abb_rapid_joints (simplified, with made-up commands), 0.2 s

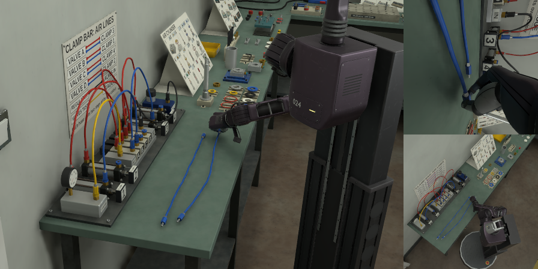R joints -53 10 34 123 -26 -67 25, 46 -494 28, -55 -50 -67, 69 -73 -2, 1, tips 12 29 104, 13 49 105, 5 37 54, -8 33 49, -17 32 45. Torso joints 771. Base. Camera 1131 990 924, -50 -74 -45, -84 55 3
MoveAbsJ [-52.9,9.9,34.1,122.9,-25.6,-67.3,25.2], v10, fine, tool0;
g_MoveTo 1.2;
Set_thumb [12.2,29.0,104.4];
Set_index [13.2,48.8,105.1];
Set_middle [5.4,36.8,53.8];
Set_ring [-7.8,33.4,48.9];
Set_little [-16.9,31.8,45.0];
Set_torso [771.2];
Set_base [0.0,0.0,0.0];

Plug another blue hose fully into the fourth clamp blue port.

MoveAbsJ [-53.2,10.2,35.0,123.7,-23.9,-67.7,25.2], v20, fine, tool0;
g_MoveTo 0.0;
Set_thumb [15.9,48.8,96.7];
Set_index [17.0,29.5,96.6];
Set_middle [5.3,36.9,53.9];
Set_ring [-8.0,33.6,48.5];
Set_little [-16.4,31.7,45.2];
